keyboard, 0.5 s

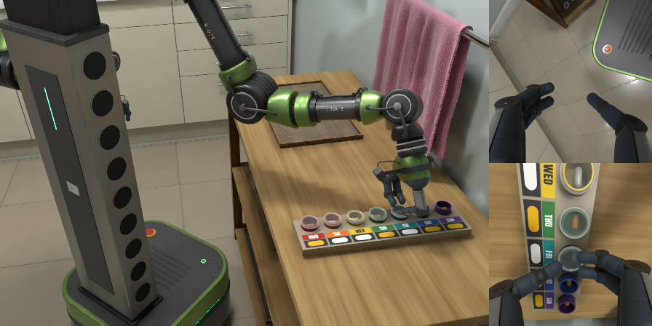R 332 682 823, -2 100 6, -31 -6 95, 19, tips 0 -20 130, 12 17 131, -12 17 131. L -459 795 1457, 15 94 31, -43 34 -84, 49, tips 0 34 146, 12 -33 147, -12 -33 147. Base. Camera 1482, -1 55 83, 100 3 0

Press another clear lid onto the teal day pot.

R> r4 w1 z25 thumb 0 -10 0 index 0 13 0 middle 0 13 0
